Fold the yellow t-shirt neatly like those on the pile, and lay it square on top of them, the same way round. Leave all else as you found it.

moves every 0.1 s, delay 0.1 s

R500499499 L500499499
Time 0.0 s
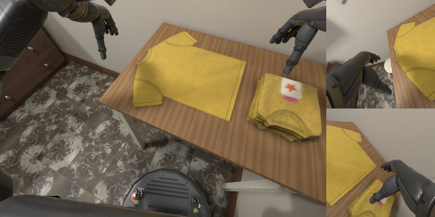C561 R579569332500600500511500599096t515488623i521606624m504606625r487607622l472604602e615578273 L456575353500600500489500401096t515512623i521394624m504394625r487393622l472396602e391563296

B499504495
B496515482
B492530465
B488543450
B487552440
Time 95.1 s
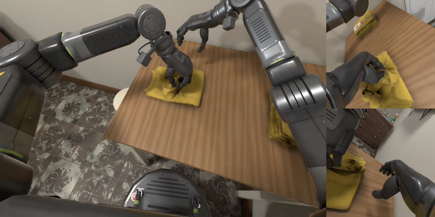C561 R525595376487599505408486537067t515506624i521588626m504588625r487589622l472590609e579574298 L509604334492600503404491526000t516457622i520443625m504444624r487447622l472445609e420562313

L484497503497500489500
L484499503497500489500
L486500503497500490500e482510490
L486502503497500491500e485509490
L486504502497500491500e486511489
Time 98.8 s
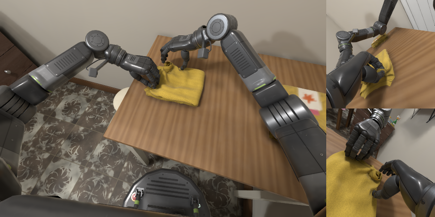C561 R509608365484598507409482538067t515506624i521588626m504588625r487589622l472590609e579587293 L487611339541591489413543524000t516457622i521443625m504444624r487447622l472445609e398580295

L500499499i500508497m500502499r500501500
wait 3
R501498499
hold
hold
R501499499
hold
hold
R498495498498500495500
R494492498496499490500t500501500r500498500l500499500
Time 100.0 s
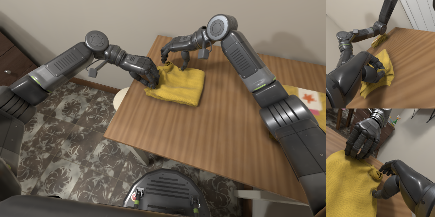C561 R509608365484598507409482538067t515506624i521588626m504588625r487589622l472590609e579588292 L487611339541591489413542524000t516457622i521444625m504445624r487448622l472446609e398580295

R489493499495499489500i500499500m500499500r500499500
R487498499495500490500t500503500i500498500m500497500r500497500l500498500
R488501499t500504500i500499500m500499500r500495500l500496500
R492502500500500498500t500508500i500497500m500498500r500495500l500495500
R496503499t500504500i500496500m500496500l500497500
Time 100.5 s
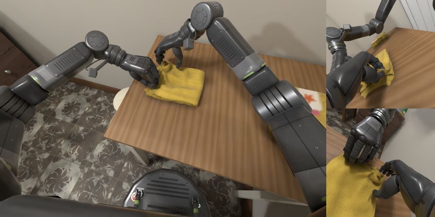C561 R504607365500600500407500538062t515509624i521586626m504586625r487584622l472586609e572580298 L487611339541591489413543524000t516457622i521444625m504445624r487448622l472446609e398580295

R498501499t500504500i500496500m500495500r500496500l500496500
R499500499i500495500m500495500
R499500499t500501500i500499500m500499500l500498500
R500500499t500505500i500497500m500499500
Rt500501500m500498500r500498500l500497500
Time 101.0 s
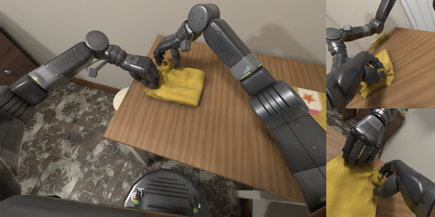C561 R503609365501600500407500538051t515514624i521581626m504581625r487580622l472581609e570580298 L487611339541591489413542524000t516457622i521444625m504445624r487448622l472446609e398580295

Rt500499500i500499500m500498500r500497500
Rt500504500i500497500m500498500
Rt500502500m500498500
Rt500503500m500499500r500496500l500497500
Rt500508499i500495499m500497499r500495500l500496500
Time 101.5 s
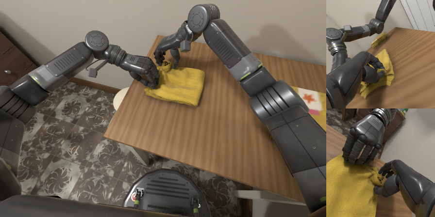C561 R503609365500600500407500538044t515518624i521577626m504578625r487577622l472578609e570580298 L487611339541591489413542524000t516457622i521444625m504445624r487448622l472446609e398580295

Rt500503500i500496500m500495500r500498500l500498500
R500499499t500502500m500499500r500497500l500497500
Rm500499500
R500499499t500498500m500499500r500497500l500497500
Rt500504499i500497499r500497500l500497500
Rt500501500i500497500r501500500l501500500
Ri500499500r500499500l500499500
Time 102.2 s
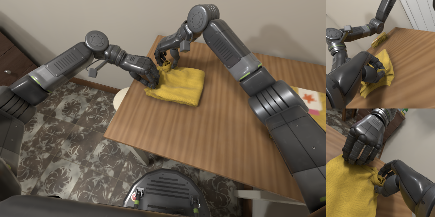C561 R503609365500600500407500538036t515522624i521572625m504574625r487570622l472572609e570580298 L487611339541591489413542524000t516457622i521444625m504445624r487448622l472446609e398580295

Rt500504500i500497500m500498500r500498500l500498500
Rt501511498i500494499m500497500l500497500
Rt501513497i500493498m500496499r500498500
Rt501511497i500494498m500496499r500497500l500497500
R500499499i500496499m500496499r500497500l500497500
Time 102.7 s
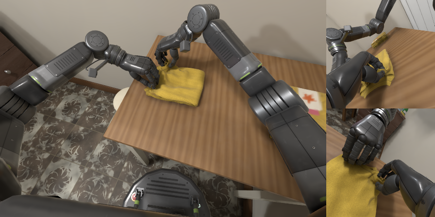C561 R503609365500600500407500538017t516534622i521564624m504570624r487567622l472569609e570580298 L487611339541591489413542524000t516457622i521444625m504445624r487448622l472446609e398580295

Rt500503500
Rt500502500i500498500m500498500r500498500l500498500
Rt500502500i500498500m500498500r500498500l500498500
R500499500t500502500i500497500m500498500r500497500l500498500
Rt500503500m500497500l500498500
Ri500498500r500498500l500498500
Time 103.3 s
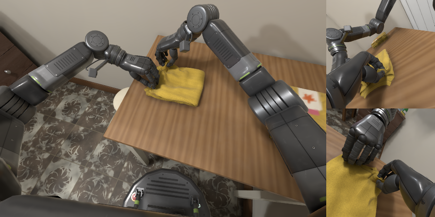C561 R502609365500600500407500538007t517540621i521559623m504565624r488563622l472565609e570580298 L487611339541591489413542524000t516457622i521444625m504445624r487448622l472446609e398580295

Rt500503499i500497500m500497500r500498500l500497500
Rt500503499r500497500
Rt500503499i500496499m500498500l500498500
Rt500504499m500498500r500498500l500498500
hold
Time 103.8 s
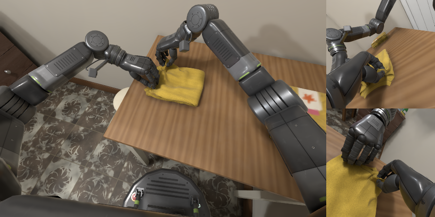C561 R502609365500600500407500538004t517541621i521558624m504562624r488558622l472561609e570580298 L487611339541591489413542524000t516457622i521444625m504445624r487448622l472446609e398580295

Rm500498500r500499500
Ri499496499r500499500l501499500
Rt500505498r500499500
Ri500495499m500498499l500499500
Rr500499500
R499498499499500499500l500499500
R497498500498500497500 L501499498
R495499501498500494500
R493500502498499493500t500506499 L500500498
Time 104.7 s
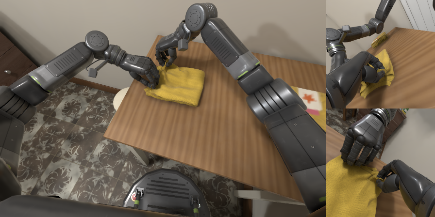C561 R501609365502600498407503538002t517541622i521557624m504560624r488556622l472558609e568579299 L487611339541591489413542524000t516457622i521444625m504445624r487448622l472446609e398580295

R492500502497499492500 L500500497
R492499501496499491500t500506498i499495498m500498500r500499500 L500500497
R492500501496499490500t500507498i499494498l500499500e477476507 L500500497
R492501502497499490500r500499500e476474507
R493502502497499491500m500498499r500499500e473477504 L501499497
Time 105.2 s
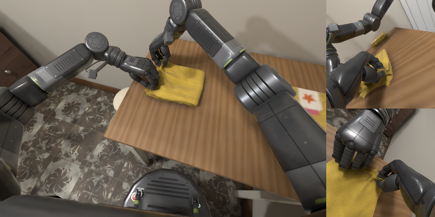C561 R498610366519598492409520535002t516541622i521558625m504560625r488555622l472558609e557570303 L487612338541591489413542524000t516457622i521444625m504445624r487448622l472446609e397580294

R494504501497499492500i500493498m500497499l500499500e470481501 L501500497
R495503501497500493500t500507497r500499500e469483499
R496503500498500494500e472486499 L500500498
R497502500499499495500t500508497
Ri500493498 L501498498
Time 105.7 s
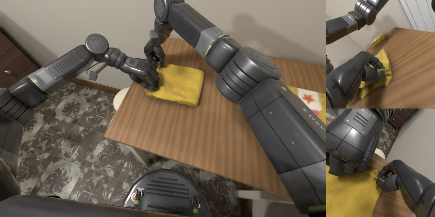C561 R495612368533593487413536533002t516541622i521558625m504558624r488554622l472556609e543560304 L487613337541591489413542524000t516457622i521444625m504445624r487448622l472446609e397581294

hold
hold
Rl500499500
Rr500499500
hold
R501499497
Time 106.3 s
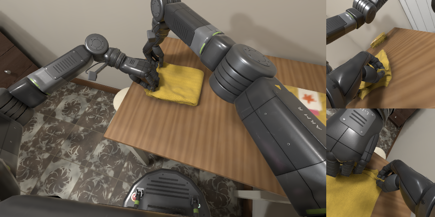C561 R495612368535593487413538532002t517541623i521557625m504558624r488553622l472555609e540558303 L487612337541591489413542524000t516457622i521444625m504445624r487448622l472446609e397581294

R501499497
hold
hold
R498499498t500507498r500501500l500501500 L500500499t500493498i499507498
R495499499501500501500t499501499i500498499m500500501r500504500l500504500 L499500500500499501500t500499500i499503499m500499500r500496500l500497500
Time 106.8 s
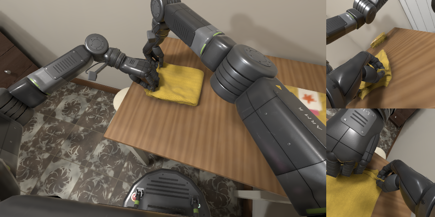C561 R494612368535593487413538532002t517541623i521557625m504558624r488553622l472555609e540559303 L487612337541591489413542524000t516457622i521444625m504445624r487448622l472446609e397581294

R495499500502500503500t499494501i500503500m500503501r500508500l500507500 L498499500500499503500t499508501i500497500m500495501r500492500l500494500
R497499500502500506500t498492501i500504500r500507500l500507500e511501502 L497499500501500506500t499509502m500496501l500494500
R498499500503500509500t499488502i500508501m500506500r500508500l500508500 L497498500503500509500t499514501i500491500m500492500r500491500l500492500
R498498500504500510500t499494501i500504500m500502500r500503500l500504500e525505503 L497497500504500511500t500506501i500497500m500498500r500497500l500495500e499486506
R497498500504500512500t500494500i500506500m500506500r500506500l500506500 L496498500503500512500t500507500i500494500m500494500r500493500l500492500
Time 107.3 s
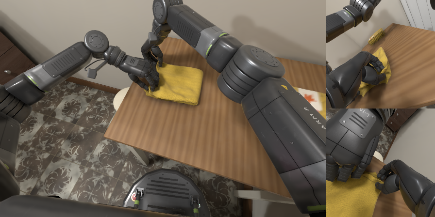C561 R491612369526596491410527533018t515530624i521563625m504563625r488563621l472565609e545560304 L485613338531595492409532524016t515469624i521438625m504438625r487438622l472437609e396578295

R496498500505500513500t500499500i500502500m500502500r500502500l500502500e524505501 L495498501503500513500t500502500i500498500m500497500r500497500l501496500
R495499500505501513500t500495500i500505500m500506500r500506500l500506500e523504500 L495498501504500513500t500506500i500493500m500493500r500493500l501493500
R496498501505501513500t500498500i500502500m500502500r500503500l500503500e520508499 L495498501504500513500t500502500i500498500m500498500r500498500l500498500
R496499500504500513500t500495500i500505500m500505500r500505500l500505500e518513497 L495499500503500513500t500506500i500495500m500495500r500495500l500495500
R497499500504500513500t500498500i500502500m500502500r500502500l500502500 L496498501504500513500t500502500i500498500m500498500r500498500l500498500
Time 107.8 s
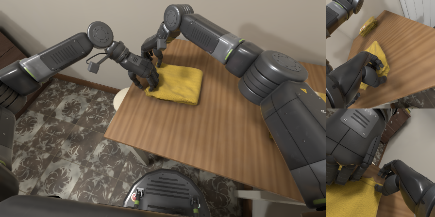C561 R488612370503600499406503535028t515525624i521568625m504569625r488569622l472571609e558563304 L481613339508600498404508526027t515474624i521432625m504432625r487432622l472430609e397571299

R498500500504500512500t500496500i500503500m500503500r500503500l500503500 L497498500504500513500t500504500i500496500m500496500r500496500l500496500
R498500499504500509500i500502500m500502500r500502500 L498499499503500511500
R499500499503500506500 L498499500502500508500
R500500500501500504500 L499499500502500506500l500499500
R500497499 L500496500
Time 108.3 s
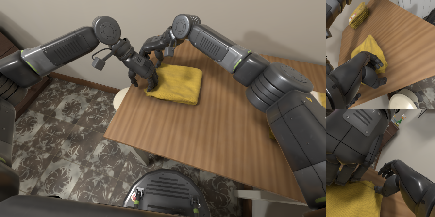C561 R485613370486599505407485535036t515521624i521572625m504573625r487573622l472575609e565570303 L478613340488599503404488525036t514478624i521427625m504428625r487427622l472425609e399566302

R499492499500500500500t500499500i500501500m500501500r500501500l500502500 L500492499500501500500t501502500i500499500m500499500r500499500l500499500
R500485499500500498500 L500486499499501498500l500499500
R502481498499500496500t500498500i500502500m500502500r500502500 L501481499499500496500t500502500i500498500m500498500r500498500l500498500
R505477497498500495500 L503477498499500495500
R510476496498500495500t500498500i500502500m500502500r500502500l500502500 L506476496498499495500t500502500i500498500m500498500r500498500l500498500e498493500
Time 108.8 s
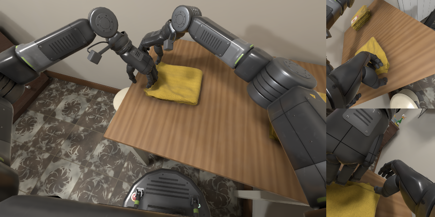C561 R486607370489599504407488535039t515520624i521574625m504574625r487575622l472576609e565567303 L478606340491600502404490526040t515480624i521426625m504426625r487426622l472424609e399564302

R520476495499499496500 L512476493499495495500e499491501
R530478494500498498500t500498500i500502500m500501500r500502500 L516478488499490497500t500502500i500498500m500498500r500498500l500498500
R538483492500497500500m500501500l501501500 L520481484499487498500i500499500
R544486491t501498500m500502500r500502500l501502500e535497492 L522483482500485498500t500502500i500499500m500498500r500498500l500498500
R546491490500498501500m500501500r500501500e537499489 L524487481500484498500m500499500
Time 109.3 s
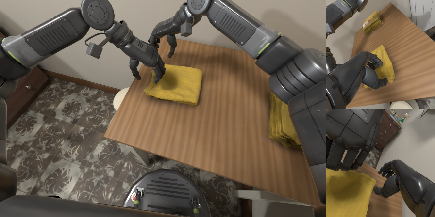C561 R500596367493600503406493532044t514517624i521577625m504576625r487577622l472579609e574561303 L486595334497600500401497510044t515483624i521424625m504423625r487423622l472421609e398560302

R542493491500497502500l500501500 L523490481500485498500
R526497494 L515494487500491498500
hold
R500499499
hold
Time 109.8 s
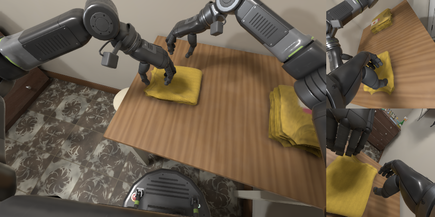C560 R514594365491600503405491530045t515516624i521577625m504577625r487578622l473580609e588562298 L494592328500600500400500493046t515484624i521423625m504423625r487422622l472420609e398558303

hold
hold
R500500499 L501500499
hold
Re498497499 L500500499e501496498
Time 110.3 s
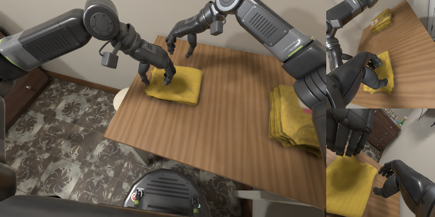C561 R514594365491600503405491530045t515516624i521577625m504577625r487578622l473580609e588562298 L494592329500600500400500493046t515484624i521423625m504423625r487422622l472420609e398558303

Re497494497 L500500499e500493497
R501499499e495493496 Le501492496
Re494493496 Le502493495
Re494491495 Le502491495
Re493490495 Le502489494
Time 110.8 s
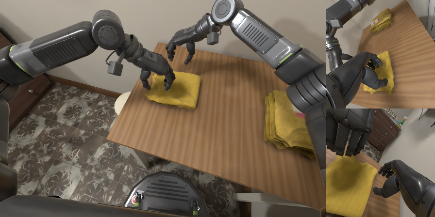C559 R515601369491600503405491530045t515516624i521577625m504577625r487578622l473580609e587565300 L494599332500600499400500493046t515484624i521423625m504423625r487422622l472420609e399562305

Re492489494 Le502488494
Re492487494 Le502487494
R500500498e492488495 Le502488494
Re491489495 Le503489494
Re490488495 Le503488494
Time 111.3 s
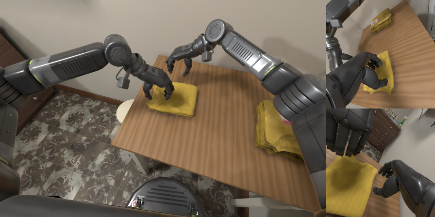C556 R516613374491600502405491530045t515516624i521577625m504577625r487578622l473580609e584571303 L495611338500600499400500493046t515484624i521423625m504423625r487422622l472420609e400567307

Re490487495 Le503487495
Re490487496 Le503487495
Re490487496 Le503487495
Re490487496 Le503487496
R501499499e490487497 L500499499e503488496
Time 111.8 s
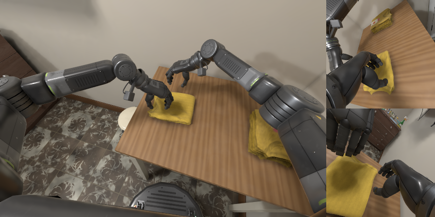C554 R516625379491600502405491530045t515516624i521577625m504577625r487578622l473580609e579576305 L495624343500600499400500494046t515484624i521423625m504423625r487422622l472420609e402572309

R500498499e490489497 L501498499e503489497
Re491491498 Le503491497
Re493492498 Le502493498
Re494493499 L500498499e502495498
R501498499 Le501496499
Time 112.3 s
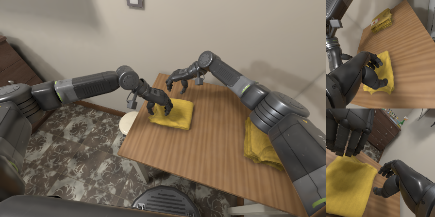C553 R516634381491600502405491530045t515516624i521577625m504577625r487578622l473580609e575579306 L496632345500600499400500494046t515484624i521423625m504423625r487422622l472420609e404576310

R501497499
hold
hold
hold
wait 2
Le501493502
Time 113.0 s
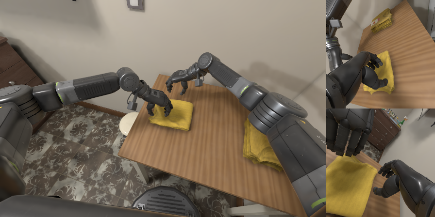C553 R516635382491600503405491530045t515516624i521577625m504577625r487578622l473580609e574579306 L496633345500600500400500494046t515484624i521423625m504423625r487422622l472420609e404576309

Le500482505
L501498499e502476508
Le502475508
Le504475508
Le505476507
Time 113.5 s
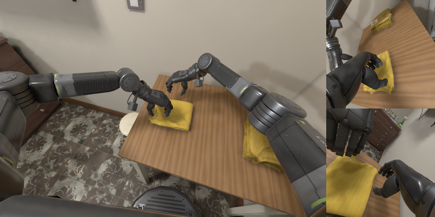C553 R516636382491600502405491530045t515516624i521577625m504577625r487578622l473580609e574579306 L496634345500600500400500493046t515484624i521423625m504423625r487422622l472420609e405567312

Le507476507
Le507477506
Le507481505
hold
hold
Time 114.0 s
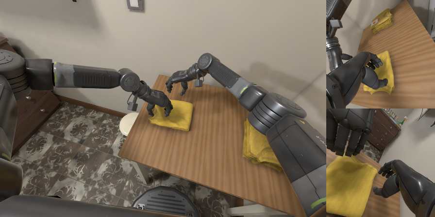C553 R516636382491600503405491530045t515516624i521577625m504577625r487578622l473580609e574579306 L496634345500600500400500493046t515484624i521423625m504423625r487422622l472420609e408555316

L500499499
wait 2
Re498504499
Re495509498
Re493512497
Re491513496
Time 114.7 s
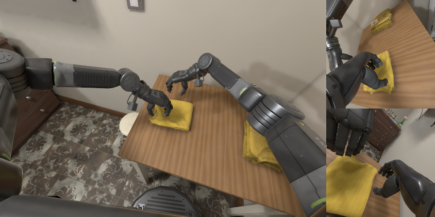C553 R517636382491600503405491530045t515516624i521577625m504577625r487578622l473580609e573581305 L496634345500600499400500493046t515484624i521423625m504423625r487422622l472420609e408554316

Re490512496
Re489511497
Re488511497
Re488510497
Re487508497
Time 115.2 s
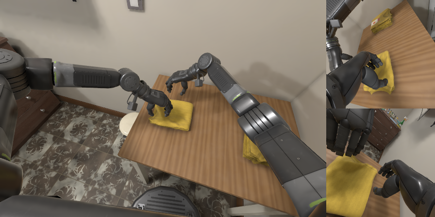C553 R517636382491600502405491530045t515516624i521577625m504577625r487578622l473580609e569588303 L496634345500600500400500493046t515484624i521423625m504423625r487422622l472420609e408554316

Re486508497
hold
hold
hold
R503499499 L502499498500496500500
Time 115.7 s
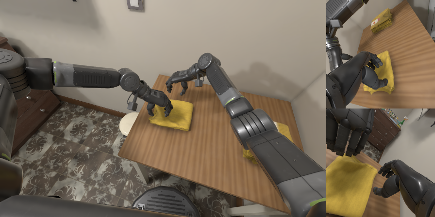C553 R516636382491600502405491530045t515516624i521577625m504577625r487578622l473580609e564591302 L496634345500600500400500493046t515484624i521423625m504423625r487422622l472420609e408554316

R505499498 L503499497500493500500
R505499497500499500500 L504498496500491499500
R505498497 L505498496500490499500
R506498497501499501500 L505499495500490500500
R507499497 L505499496500489500500
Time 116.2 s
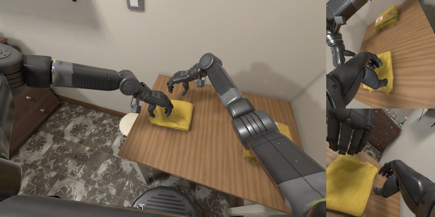C553 R518636381492600502405491529045t515516624i521577625m504577625r487578622l473580609e565592302 L497634344501600499402501481046t515484624i521423625m504423625r487422622l472420609e408550316

R507500497500499501500 L506499496500488499500e502499501
R507500497 L507499495500487499500e497509499
R507500497500499500500 L506500495500486499500e498514499
R506499497 L506499495500486499500e498513499
R507500497500499500500 L507500495500485499500
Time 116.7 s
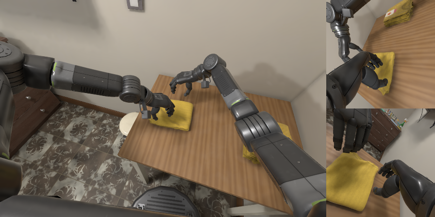C553 R522636380490599503404490527045t515516624i521577625m504577625r487578622l473580609e568593301 L500634342503600500409502459046t515484624i521423625m504423625r487422622l472420609e409551316

R508500497500498501500 L508499496500484499500
R508500497 L507499496500484499500
R508501497500499501500 L508499496500484499500i500499500
R507501497501498501500 L509499496500484499500
R507500497 L509499496500483499500
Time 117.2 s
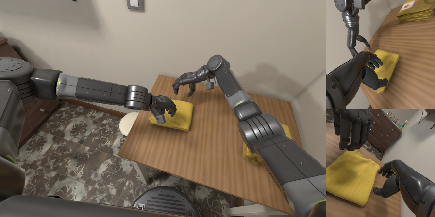C553 R526637379489599503404489525045t515516624i521577625m504577625r487578622l473580609e570593300 L504634341505600500425503434046t515484624i521423625m504423625r487422622l472420609e409561316

R507500496500499500500 L509500495500483499500
R508501496500498500500 L509500495501483499500
R507502497 L509499496501483499500
R507501497500499501500i500501500m500501500 L509499496501483498500e517511504
R506501497500498501500 L510501495501484498500e520511504
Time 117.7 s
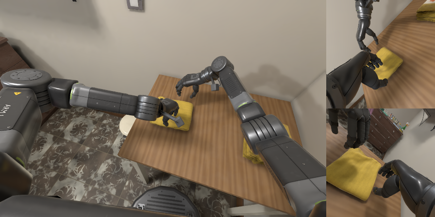C553 R529638378489599503403488522045t515516624i521577625m504577625r487578622l473580609e572594299 L509634339507600502450505413046t515484624i521422625m504423625r487422622l472420609e416569317

R506502497 L512501496502485499500e523512504
R506502497500499500500 L512502496502485499500e526513504
R506502497500499501500 L513502496502484499500
R506502497500498501500 L514503496502484499500
R506502497 L514503497503485499500
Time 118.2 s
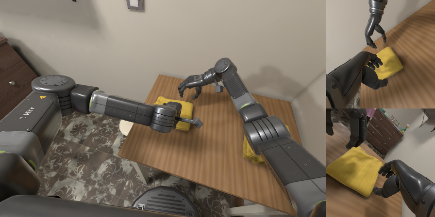C553 R532639377487599503403487519046t515516624i521578625m504578625r487578622l473580609e573594299 L515635337508599507479509403046t515484624i521422625m504423625r487422622l472420609e428576319

R505502498501498500500 L514504497503485499500
R504502497 L513504498502485499500
R504502497500499501500 L512505498502485499500
R504504497500498501500 L511505498502485499500e527510496
R503504498 L511505499502485498500e526509495
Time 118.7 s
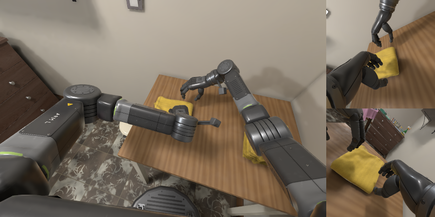C553 R535641376486599503402486517046t515516624i521578625m504578625r487578622l473580609e574595298 L521637337507599513505513401046t515484624i521422625m504423625r487422622l472420609e443584318

R503504498500499500500 L510505499502486499500
R503504497500499501500 L508505499502487499500
R502504497500498501500 L506506500502487499500
R502505497 L504506501502487499500
R502504498500499500500 L503505501502488499500
